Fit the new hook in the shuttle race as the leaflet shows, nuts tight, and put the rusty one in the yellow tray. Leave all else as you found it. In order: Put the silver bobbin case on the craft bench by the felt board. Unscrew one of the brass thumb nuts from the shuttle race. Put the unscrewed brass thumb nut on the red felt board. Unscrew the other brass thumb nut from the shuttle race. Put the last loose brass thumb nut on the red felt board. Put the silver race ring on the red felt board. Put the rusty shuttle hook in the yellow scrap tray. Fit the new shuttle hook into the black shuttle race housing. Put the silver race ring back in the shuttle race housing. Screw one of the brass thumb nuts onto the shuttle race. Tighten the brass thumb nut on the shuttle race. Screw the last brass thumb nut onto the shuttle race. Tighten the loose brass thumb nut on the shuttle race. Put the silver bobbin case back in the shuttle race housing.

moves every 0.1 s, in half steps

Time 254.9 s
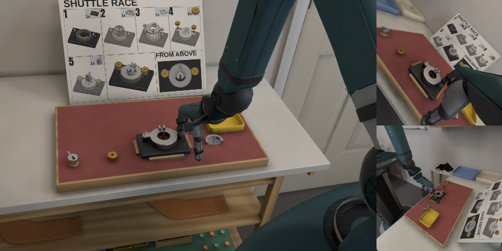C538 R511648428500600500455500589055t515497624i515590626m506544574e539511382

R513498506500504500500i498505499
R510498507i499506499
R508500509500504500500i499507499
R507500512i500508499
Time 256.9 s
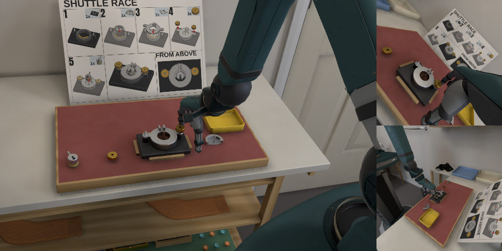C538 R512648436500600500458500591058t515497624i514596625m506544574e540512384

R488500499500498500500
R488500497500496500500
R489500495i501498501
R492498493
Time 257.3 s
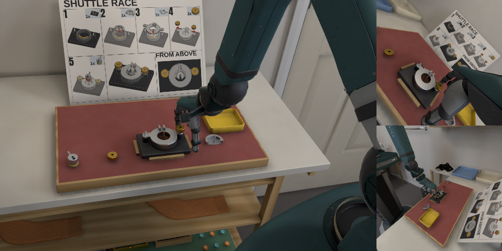C538 R509648435500600500457500590058t515497624i515596625m506544574e539513384

R494498492500498500500
R495500494i501497501
hold
hold
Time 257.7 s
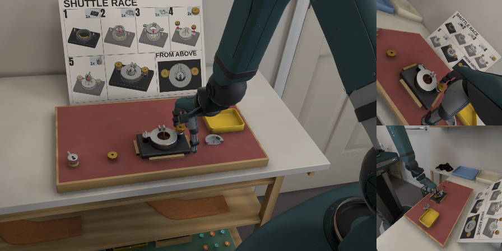C538 R509648435500600500456500590059t515497624i515597625m506544574e538512383

Ri501496501
hold
R497500495
R496500493500498500500
R496500491
R496498491500498500500i500495500
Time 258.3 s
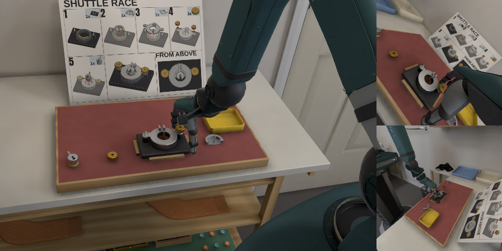C538 R508648434500600500455500589058t515497624i516597626m506544574e538512383

R499498489
R501500490
R503500490i499496501
R503500490
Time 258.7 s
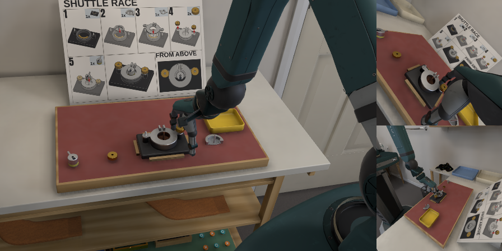C538 R508648432500600500454500589058t515497624i516596625m506544574e537512382

R505500491i498496501
R507500490
R509500492
R510500493
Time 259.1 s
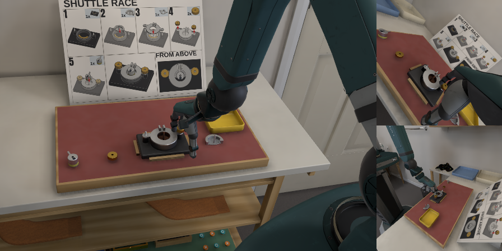C538 R508648430500600500454499589058t515497624i516596626m506544574e537511382

R512500495
R514500496i498496500
R513500498i497496500
R515500498
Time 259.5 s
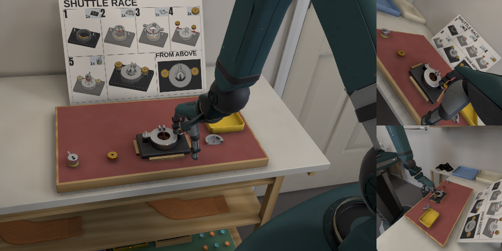C538 R509648428500600501454499589057t515497624i517595626m506544574e538511381

R516500503500504500500
R515500504i496499500
R517502505
R517502507498504499500i496503499
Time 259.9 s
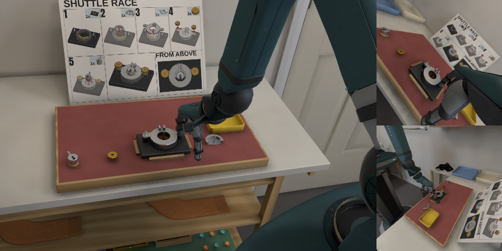C538 R511648428500600501455499589055t515497624i515590626m506544574e539511382

R514500508i498505499
R510498509500504500500i499506499
R507498510i500508499
R507500510500504500500i500509498
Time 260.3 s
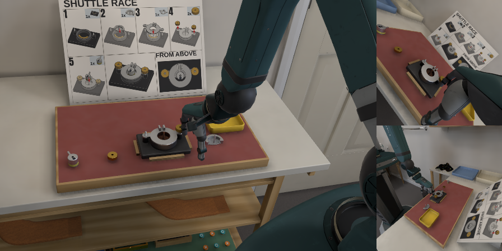C538 R513648429500600500457500590055t515497624i514590626m506544574e540511382

R507500512i500510498
R506500514i500511498
R504500516502502501500i500512498
R500500515i501513497
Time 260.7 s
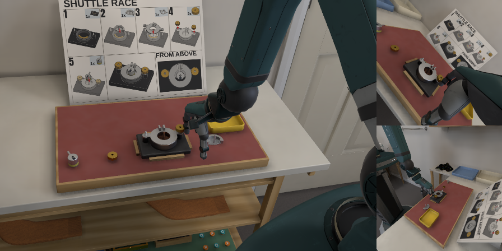C538 R515648430500600500458501591056t515497624i514592626m506544574e540511383

R496498513
R496498513i502511497
R494498513500500500500
R493498510i503507499
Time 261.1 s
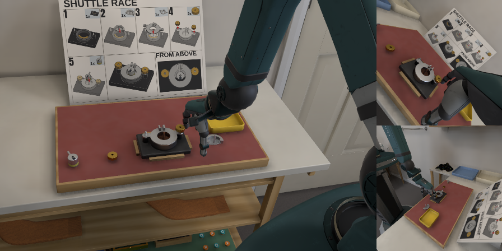C538 R515648433500600500459500591061t515497624i514602623m506544574e541511383

R493500508i503502500
R493500508i502498501
R491500508i501495501
R492500506i499493502
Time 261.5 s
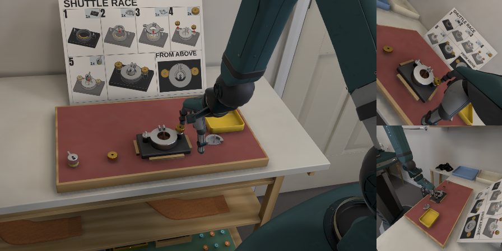C538 R513648435500600500459500591061t515497624i517603624m506544574e540512384

R493500504i499494501
R493498504500498500500i499495501
R491500502i500496501
R489500501i500497501
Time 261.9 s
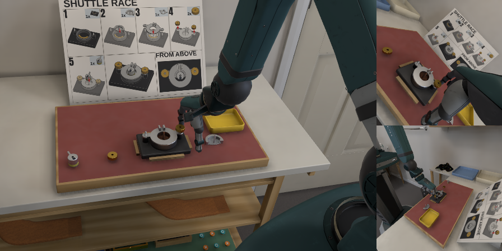C538 R512647436500600500458500591059t515497624i515597625m506544574e540512384

R490500499500498500500i500497501
R490500497
R491500495500498500500
R491500495500498500500
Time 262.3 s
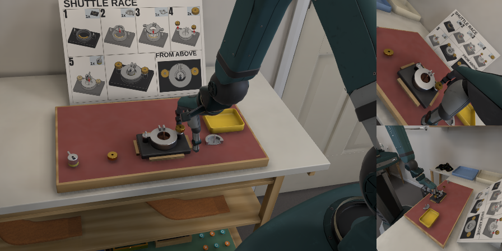C538 R510648435500600500457500590059t515497624i514597625m506544574e539512384

R490500505
R488500513i502497501
Ri501498500
R496500505i500501500
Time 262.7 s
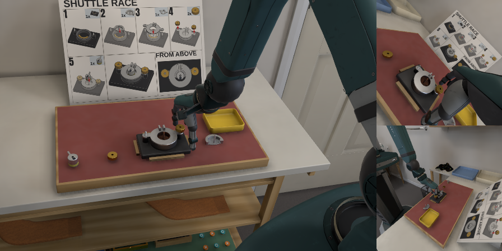C538 R508648437500600500456500590057t515497624i516594626m506544574e538513384

hold
hold
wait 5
R504500493
R508500486
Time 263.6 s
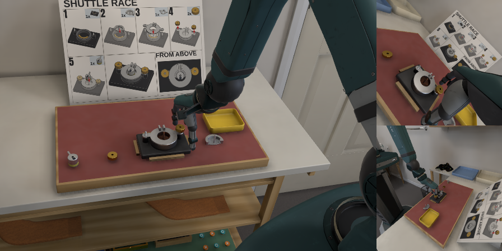C538 R508648437500600500456500590058t515497624i515596626m506544574e538513384

R504500485
R499500489500498500500
R496500491i500499500
R495500490500498500500
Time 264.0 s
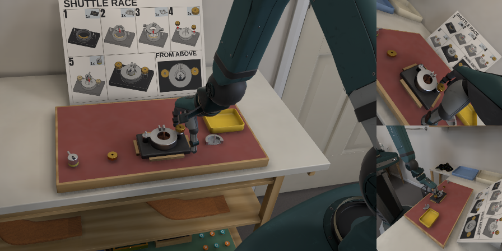C538 R508648434500600500456500590059t515497624i515598625m506544574e538512383

R495500490500498500500
R496500491i501497500
R499500489500498500500i501496500
R501500490
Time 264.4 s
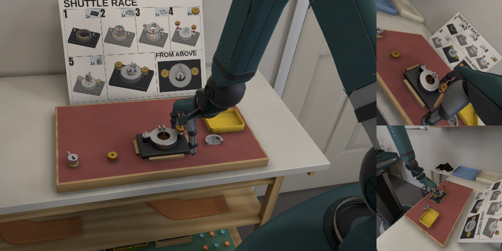C538 R508648433500600500455500589059t515497624i515598625m506544574e537512383

R503500490
R505500491i499496501
R505500489
R507500490
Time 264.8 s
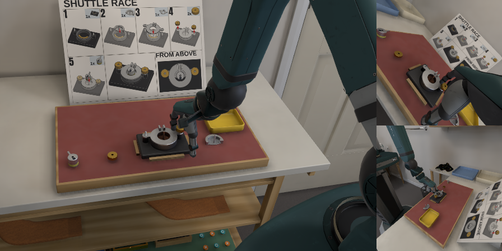C538 R508648431500600500454500589059t515497624i516599625m506544574e537511382

R509500492i499494501
R510500493i498494501
R512500495500502500500i498494501
R512500495
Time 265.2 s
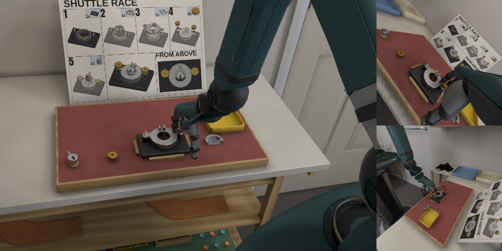C538 R509648429500600500454500589058t515497624i517596625m506544574e538511382

R515500498i497495500
R516500501500504500500
R516500503i496497500
R515500504i496500500
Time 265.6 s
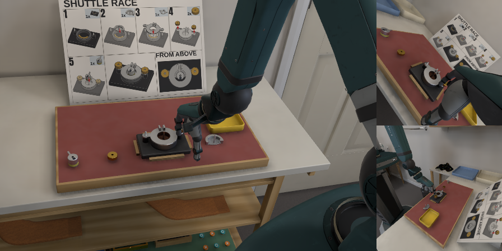C538 R511648428500600500455500589055t515497624i516590626m506544574e538511382

R515500506500504500500i497503500
R512500508i499504499
R510500509500504500500i499506499
R508500509i500507499
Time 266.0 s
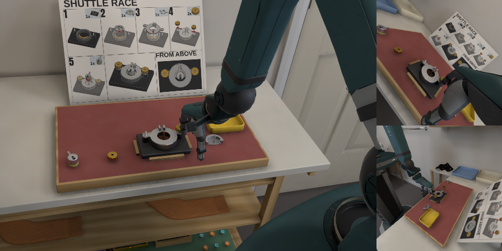C538 R513648429500600500457500590055t515497624i514590626m506544574e539511382

R507500510i500508499
R507500512500502500500i500509498
R506500514500504500500i500511498
R504500516i500512497
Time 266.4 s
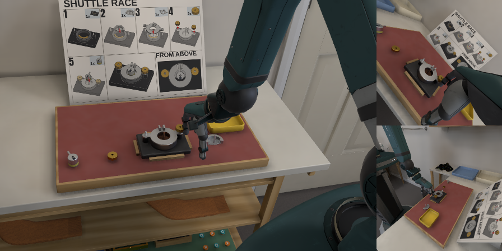C538 R514648430500600500458500591055t515497624i514590626m506544574e540511383

R500500515i500513497
R497498516i501513497
R494498515i501513498
R492500512500500500500i502511498
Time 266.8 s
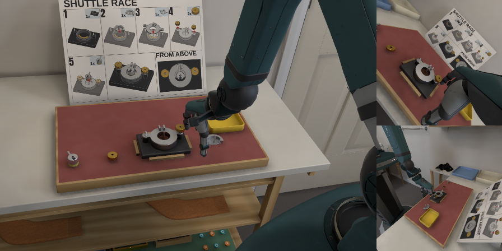C538 R515648433500600500459500591060t515497624i513599624m506544574e541511383

R493500508
R494500507i502501500
R493500508i501496501
R491500508i500492502
